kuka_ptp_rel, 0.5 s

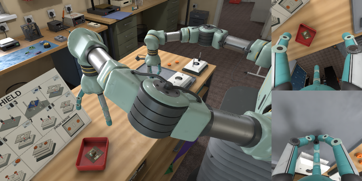R joints 93 20 -97 55 -117 105 -81, 644 -175 35, 0 0 -100, -13 -99 0, 11, tips 0 -15 146, 11 5 147, -12 7 146. L joints 121 37 -115 65 -105 118 -106, 579 329 220, 0 0 -100, 0 -100 0, 142, tips 0 82 147, 71 -41 147, -71 -41 147. Torso joints 306. Base. Camera 208 636 655, 45 -64 -62, -84 -54 -5

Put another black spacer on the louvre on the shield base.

R: PTP_REL {A1 6.07, A2 15.83, A3 -0.60, A4 22.08, A5 0.16, A6 3.64, A7 4.29}
R: GRIP(0.0)
L: PTP_REL {A1 -0.04, A2 -0.02, A3 -0.01, A4 -0.10, A5 0.01, A6 0.00, A7 -0.07}
